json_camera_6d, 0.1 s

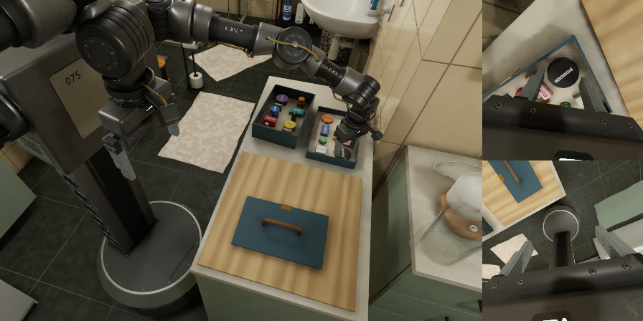R -158 -19 548, -1 64 77, -50 66 -56, 110. L 372 -42 1105, -1 65 76, -89 34 -29, 61. Camera 868, 0 -64 -77
{"right": {"position": [-0.158, -0.019, 0.548], "rotation": [0.864, 0.388, -0.320, -0.503, 0.660, -0.558], "gripper": 0.110}, "left": {"position": [0.372, -0.042, 1.105], "rotation": [0.447, 0.686, -0.574, -0.894, 0.337, -0.294], "gripper": 0.061}}

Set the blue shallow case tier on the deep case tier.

{"right": {"position": [-0.159, -0.020, 0.548], "rotation": [0.864, 0.388, -0.320, -0.503, 0.661, -0.558], "gripper": 0.110}, "left": {"position": [0.371, -0.054, 1.094], "rotation": [0.430, 0.692, -0.580, -0.903, 0.323, -0.284], "gripper": 0.021}}
